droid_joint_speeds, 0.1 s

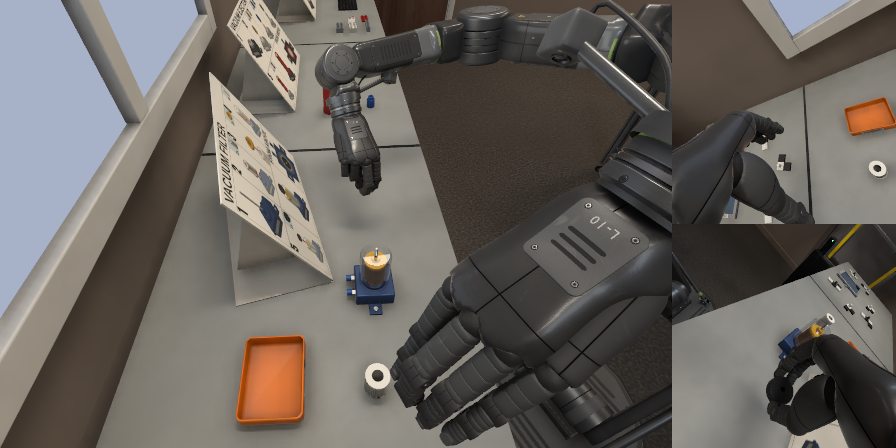R joints 67 67 -66 68 118 -87 -89, 445 -443 967, 0 0 -100, 7 100 0, 25, tips 15 26 124, 24 67 126, 5 66 125, -10 43 56, -22 42 51. L joints 82 -7 -35 69 20 -109 37, 583 -15 1201, 0 0 -100, -100 0 0, 96, tips 15 12 123, 21 -106 124, 4 -106 125, -13 -107 122, -28 -104 102. Torso joints 343. Camera 716 47 1457, -26 -62 -74, -91 42 -3

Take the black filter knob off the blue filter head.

[-0.31, 0.26, 0.02, 0.09, 0.12, 0.50, 0.17, 0.89, 0.000, 0.000, 0.000, 0.000, 0.000, 0.000, 0.000, 0.000, 0.000, 0.000, 0.000, 0.000, 0.000, 0.000, 0.000, 0.00, 0.00, 0.00, 0.00, 0.00, 0.00, 0.00, 0.00, 0.000, 0.000, 0.000, 0.000, 0.000, 0.000, 0.000, 0.000, 0.000, 0.000, 0.000, 0.000, 0.000, 0.000, 0.000, 0.000]
